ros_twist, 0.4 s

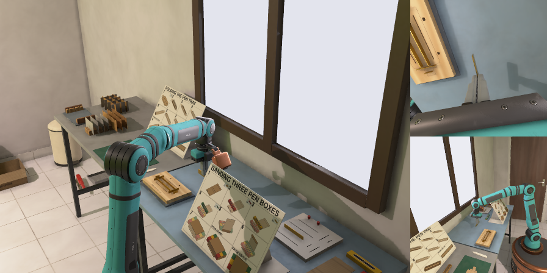R 544 459 98, 0 0 -100, 97 25 0, 1. Base. Camera -23 -1205 1115, 29 85 -43, 94 -34 -2

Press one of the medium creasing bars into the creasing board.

twist: {linear: {x: -0.202, y: 0.114, z: -0.003}, angular: {x: 0.00, y: 0.00, z: 0.00}}
gripper: {position: 0.000}
cmd_vel: {linear: {x: 0.000, y: 0.000}, angular: {z: 0.000}}
